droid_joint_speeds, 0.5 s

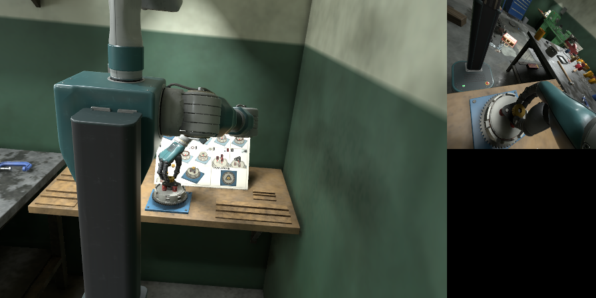R joints 71 26 -94 65 116 -76 -102, 517 -50 108, 1 -2 -100, -68 73 -2, 23, tips 15 28 124, 24 67 125, 6 66 125, -10 41 57, -22 42 51. Torso joints 842. Base. Camera -720 -205 757, 92 -3 -38, 0 -100 9

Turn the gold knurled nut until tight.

[0.27, 0.42, -0.54, 0.80, -0.41, 1.43, 1.99, 0.91, 0.000, 0.000, 0.000, 0.000, 0.000, 0.000, 0.000, 0.000, 0.000, -0.002, 0.003, -0.002, 0.000, 0.000, 0.000, -0.003, 0.000, 0.000, 0.000]
